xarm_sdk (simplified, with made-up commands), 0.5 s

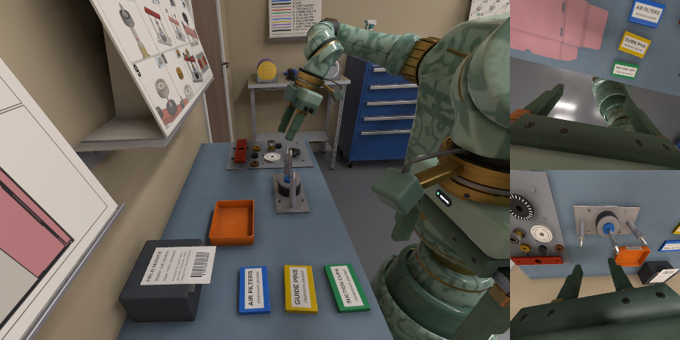R 453 -171 173, 40 9 -91, -25 97 -1, 47. L 346 272 188, 0 0 -100, 0 -100 0, 110. Base. Camera 531 438 434, 2 -85 -53, -100 1 -4
right.set_servo_cartesian([453.3, -171.3, 173.3, -179.2, 24.3, -165.4])
right.set_gripper_position(363)
left.set_servo_cartesian([346.1, 271.8, 187.9, 180.0, 0.1, 0.1])
left.set_gripper_position(850)
base.move(0.0, 0.0, 0.0)

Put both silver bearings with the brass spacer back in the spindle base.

right.set_servo_cartesian([468.2, -298.2, 134.0, -179.5, 10.7, -126.4])
left.set_servo_cartesian([346.3, 271.9, 187.9, 180.0, 0.0, 0.1])
